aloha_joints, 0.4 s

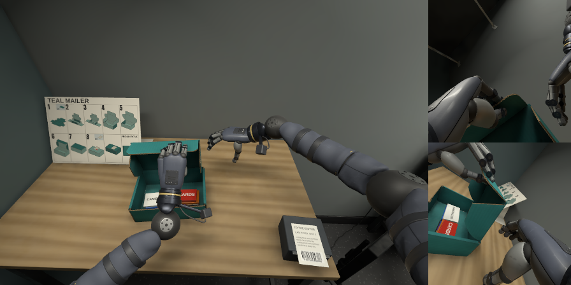R joints 72 24 -78 61 118 -44 -57, 663 -15 1028, 10 33 -94, 30 89 34, 88, tips 15 -5 124, 21 98 125, 4 99 125, -12 98 122, -27 98 106. L joints 14 24 -43 107 -94 -45 100, 586 111 1116, 99 2 -13, -13 10 -99, 0, tips 15 -40 123, 21 -51 126, 5 -50 125, -12 -48 121, -27 -48 109. Torso joints 798. Base. Camera 135 2 1519, 77 2 -64, 3 -100 0
[0.249, 0.422, -0.747, 1.863, -1.647, -0.787, 1.750, 0.00, 0.015, -0.040, 0.123, 0.021, -0.051, 0.126, 0.005, -0.050, 0.125, -0.012, -0.048, 0.121, -0.027, -0.048, 0.109, 1.249, 0.418, -1.359, 1.064, 2.060, -0.768, -0.988, 0.92, 0.015, -0.005, 0.124, 0.021, 0.098, 0.125, 0.004, 0.099, 0.125, -0.012, 0.098, 0.122, -0.027, 0.098, 0.106, 0.798, 0.000, 0.000, 0.000]

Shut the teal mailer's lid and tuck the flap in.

[0.261, 0.430, -0.789, 1.798, -1.774, -0.855, 1.879, 0.00, 0.018, -0.077, 0.101, 0.018, -0.023, 0.110, 0.005, -0.043, 0.121, -0.011, -0.039, 0.117, -0.026, -0.046, 0.108, 1.273, 0.284, -1.320, 0.863, 2.097, -0.943, -1.148, 0.92, 0.015, -0.005, 0.124, 0.021, 0.099, 0.125, 0.004, 0.099, 0.125, -0.012, 0.098, 0.122, -0.028, 0.098, 0.106, 0.798, 0.000, 0.000, 0.000]
